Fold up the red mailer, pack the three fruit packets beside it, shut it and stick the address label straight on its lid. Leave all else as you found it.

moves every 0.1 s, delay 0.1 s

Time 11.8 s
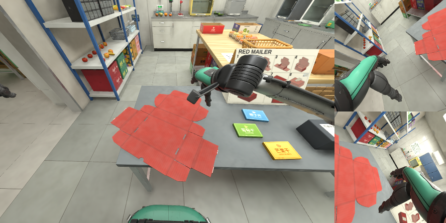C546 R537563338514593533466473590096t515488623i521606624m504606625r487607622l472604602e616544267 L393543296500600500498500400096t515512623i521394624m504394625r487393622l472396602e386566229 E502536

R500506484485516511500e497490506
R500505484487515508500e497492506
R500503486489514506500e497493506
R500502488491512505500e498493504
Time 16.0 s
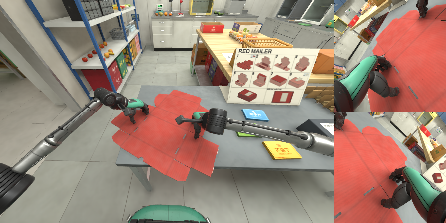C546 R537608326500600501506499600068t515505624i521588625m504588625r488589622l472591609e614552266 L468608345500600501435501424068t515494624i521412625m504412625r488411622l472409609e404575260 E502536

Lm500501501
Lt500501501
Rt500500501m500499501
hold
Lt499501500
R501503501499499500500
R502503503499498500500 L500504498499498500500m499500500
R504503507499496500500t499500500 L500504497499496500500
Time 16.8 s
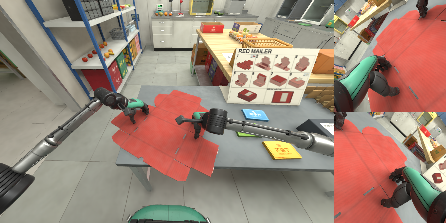C546 R537608326499600501506499600068t515505625i521588625m504588625r488589622l472591609e614552266 L468608345500600501435501424068t515495625i521412625m504412626r488411622l472409609e404575260 E502536

R506503512499493500500 L501504495499493501500
R508503516500491500500m500504501 L502504493499491501500t502501500m500501500
R509503519500490500500t499502500m500506501 L503504492499490500500
R509502521500489500500 L504504491499488500500m501501500
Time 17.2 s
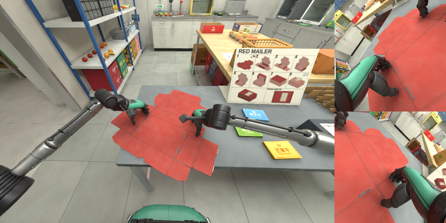C546 R538608330499600501498499600067t515504625i521588625m504583625r488589622l472591609e616551265 L469608344500600501440501420069t513495624i521412625m503410625r488411622l472409609e404575259 E502536

R509502522500488500500i500499500m500502500 L505504490499487500500t502495500i500503500m501501500
R509502523500487500500t500507500i500496500m500500499 L506504489499487500500t502490500i500505500m501502500
R508503523500487500500t500507500m500501500 L506504489499487501500t502491500i500504500
R507503522500488500500t500505500i500498500 L507504489500487500500t502496500i500501500m500503500
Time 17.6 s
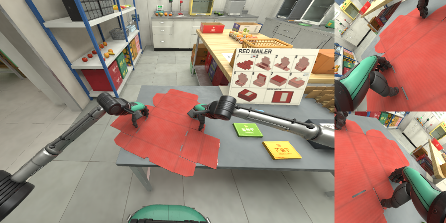C546 R542608338499600500482500598066t515505625i521587625m505585625r488589622l472591609e616549265 L470608340500600501455501411066t513493624i521413625m504411625r488411622l472409609e404578256 E502536

R505503520500489500500i500501500 L507504490500489500500t502507500i500496500m500501500
R504503517500490500500t500501500i500503500m499502500 L507504491499491500500t503510500
R503503512500493500500 L505504494499493500500t503511500m500499500
R502503508500495500500t499500500i500503500 L504504496499495500500i500498500
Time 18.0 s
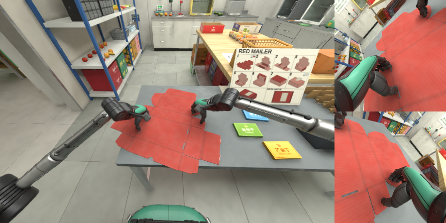C546 R544608347499600500463500593061t516508624i521584625m504585625r488589622l472591609e615548267 L473608336500600501472501404064t513492624i521414625m504412625r488411622l472409609e406580255 E502536

Rt499500500m500502501 Lt504505500i500498500m500499501
Lt505503500
Rt499500500 Lt506503501
Lt506502501
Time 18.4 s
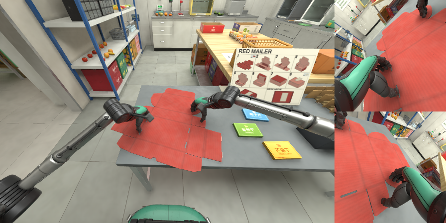C546 R544608349499600500459499591064t516507624i521587625m504586625r488589622l472591609e615548268 L474608335500600501476501403070t513496624i521411625m504412625r488411622l472409609e407581255 E502536

R500503501t499499500 L501504498499499500500
R500504504500499500500 L502504497499498500500t506501500i500501500m499499501
R501504508500497500500 L504504495499497500500t507501500
R501504513500496500500 L506504494499496500500
R500504517500495500500 L508505492499494500500t507500500
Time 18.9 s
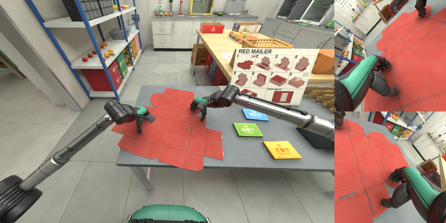C546 R544608352499600501457499590067t515505624i521587625m504586625r488589622l472591609e614548268 L475608334500600501479501402070t514496625i521412625m504412625r488411622l472409609e408582255 E502536

R499504520499494500500 L510505491499493500500
R498504522499493500500 L511505489498493500500t506499500
R497504523500493500500 L513505488498493500500
R496504522500493500500 L514505488499492500500t505499500
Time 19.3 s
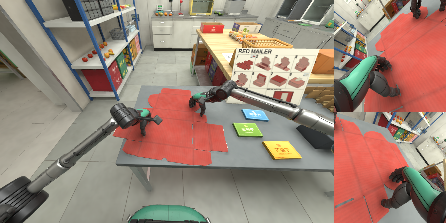C546 R544608360499600500449499586066t515505624i521587625m504585625r488589622l472591609e609549273 L479608330500600501488501401070t516496624i521412625m503410625r488411622l472409609e411584255 E502536

R495504522500493500500 L515505488499492500500m501502500
R494504520500493500500 L515505489499492500500t505499500
R494504517500493500500 L514505490499493500500
R495504514500494500500 L513504491499494500500
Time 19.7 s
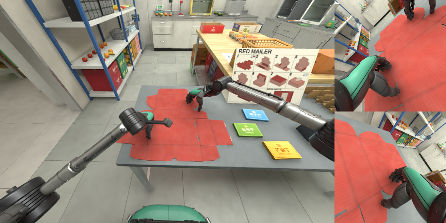C546 R541608369500600501441499580067t515504624i521587625m504585625r488589622l472591609e602549279 L484608325500600501499501400068t515495624i521412625m504411625r488411622l472409609e416587255 E502536

R496504510500496500500 L511504493499496500500t505500500
R497504507500497500500 L508504496499497500500
hold
Lt504500501
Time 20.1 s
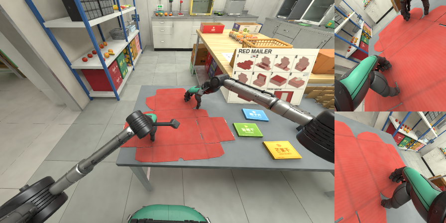C546 R540608372500600501436499577068t514504624i521587625m504586625r488589622l472591609e598550282 L487608323499600501504501400068t516495624i521412625m504412625r488411622l472409609e420589256 E502536

hold
R500505500499500500500 Lt503500501
hold
Lt503500500
L500505500m501501501
R498504499499502500500 L497504501500501500500
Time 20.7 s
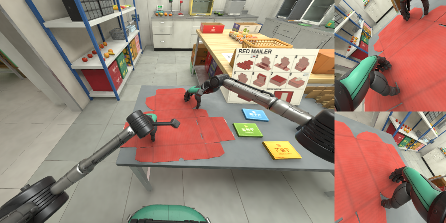C546 R540608373500600501436499577068t514504624i521587625m504586625r488589622l472591609e597550282 L488608323499600500504500400067t516494625i521412625m504412625r488411622l472409609e421589256 E502536

R495505498499503500500 L493504503500502500500t502500500
R492505497500504500500 L488504505499503500500
R489505495499506500500 L484504506499504500500t498499500
R487505495499506500500 L482505507499505500500t498499500m499498501
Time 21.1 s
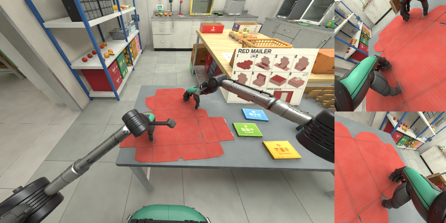C546 R538608372500600501440499580068t512504624i521587625m504586625r488589622l472591609e597550282 L484608324500600501500501400067t519495625i521412625m505414625r488411622l472409609e418588255 E502536

R488504495499505500500 L483504506499504500500t497499500m498497501
R491505496499504500500 L487504505499503500500t496499500m498496501
R493505497499503500500 L491504504
L495505502t497499499m498496500
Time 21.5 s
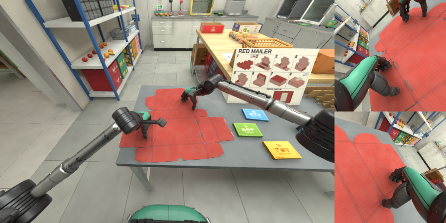C546 R534608370500600501446499584067t513505624i521587625m503586625r488589622l472591609e597550282 L479608326500600501494501400067t516495625i521412625m504414625r488411622l472409609e412586253 E502536

Lm499496500
Lt498499500m499496500
Lm499496501
R497501500t502509500i500492500m501494500r500494500l500494501 L497500504500502501500t499493501i500505500m500503501r500504500l500506501
R495491501t503523498i500486499m501490499 L496490510502506502500t500489500i500510500m500510500r500510500l500507501
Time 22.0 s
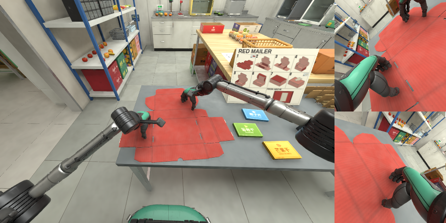C546 R534608370500600501447499585067t513505624i521587625m503587625r488589622l472591609e597550282 L479608326500600501494501400067t515495624i521412625m504412625r488411622l472409609e412586253 E502536

R492484502500501500500t503535494i500480498m501487498 L496483517504510502500t501489500i500505500m500503500r500506500
R491485504501503501500t500497500i500503500m500501500 L497486521506513503500t502474496i500513499m500507499r500506500l500505500
R491493503501505501500i500509501m500505501 L498494522508516503500t500501500i500501500m500501500r500501500l500500499
R504504498500499500500 L501503491497494499500t500503500i500502500m500505500r500504500l500503500
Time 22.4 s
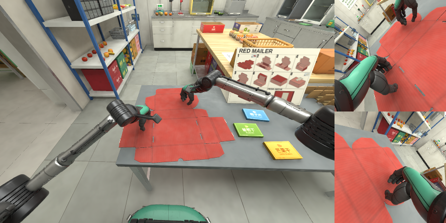C546 R531603371499600501448499586028t516531622i521571624m504576624r488583622l472585610e596548283 L477603332497600506481505402045t515480624i521421625m504418625r488419622l472417610e410583255 E502536

R507505496499496499500 L501504481494487497500t500497500i500505500l500503500
L502502490t502476494i500515498m501507499
Lt503462487i499521495m501509498
Lt503472488m500511497
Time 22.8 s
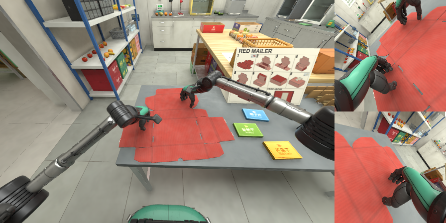C546 R532604370500600500447499585056t515511624i521582625m504582625r488583622l472585610e596549283 L477604330498600504485504401029t516471623i521430625m504424625r488423622l472421609e410584255 E502536

Lt498525505i500486502m500496501
hold
Lt498530508i501485503m500492502
hold
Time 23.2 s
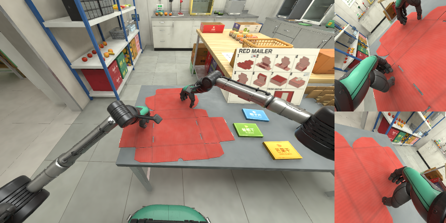C546 R532604370500600500447500585056t515511624i521582625m504582625r488583622l472585610e596549283 L478604330498600504486503401029t516472623i520428625m504426625r488423622l472421609e411584255 E502536

L500500500500501500500
R497499502501502500500 L499499508503506501500
R494497503501505500500 L498498518506512503500
R491496504500507500500 L497498523507516503500
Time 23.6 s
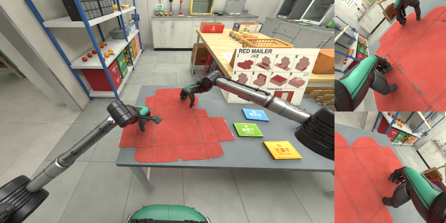C546 R532604370500600501448499586056t515511624i521582625m504582625r488583622l472585610e596549283 L477604332498600505482505402045t515483625i521423626m504424625r488423622l472421609e410583255 E502536

R491496505500507500500 L497498523507517503500
R491496505501506500500 L497498523508517503500
R492497504501506500500 L497498524508517503500
R492497504501507501500 L497498524508517503500
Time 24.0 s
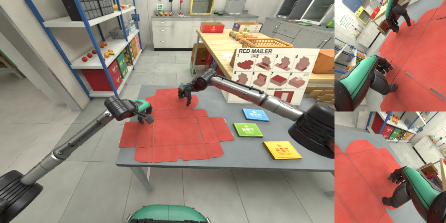C546 R528602372500600501457499590056t515511624i521582625m504582625r488583622l472585610e593548285 L476603342495598517458513410045t515483625i521423626m504424625r488423622l472421609e407579257 E502536

R492497504501507501500 L497498524508517503500
R492497505501506500500 L497498524508517503500
R491497505501506500500 L496497524508517503500
R491497504501507500500 L496498524508517503500
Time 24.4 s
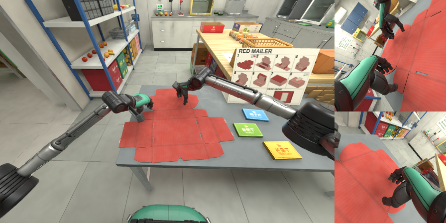C546 R524601374499600503466497594056t515511624i521582625m504582625r488583622l472585610e589548286 L475602353496596529437520425045t515483625i521423626m504424625r488423622l472421609e405575260 E502536

R491497504501507500500 L496498524508516503500
R492497504500506500500 L496498524508516503500
R492497504500506500500 L496498525508517503500
R491497505501506500500 L497498525508517503500
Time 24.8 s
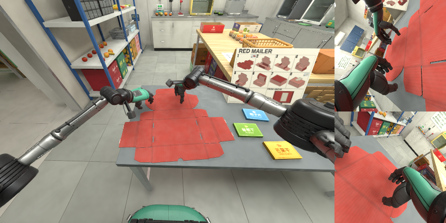C546 R521600376499600503475497597056t515511624i521582625m504582625r488583622l472585610e585548288 L474601364499592540419523445045t515483625i521423626m504424625r488423622l472421609e405571265 E502536

R491498505501507500500 L497498524507517503500
R492498504501507500500 L496497524508517504500
R492497503501506500500 L496498524508517504500
R493497504501506500500 L496498524508517504500
